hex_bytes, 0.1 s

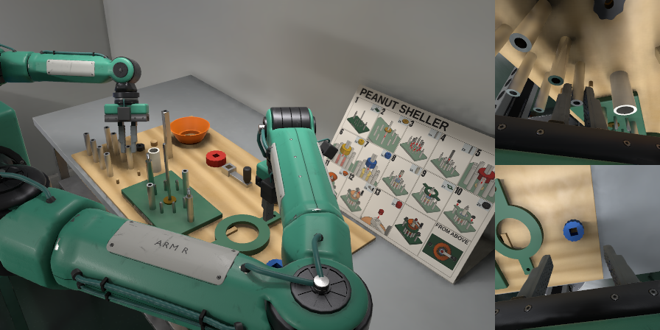R 72 574 678, 0 100 0, 62 0 -78, 70. L -319 653 1087, 2 90 -43, 100 0 5, 17. Camera 723, 1 54 84, 100 -1 0

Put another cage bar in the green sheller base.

8008008008008008005D08018008008037F47FDE40
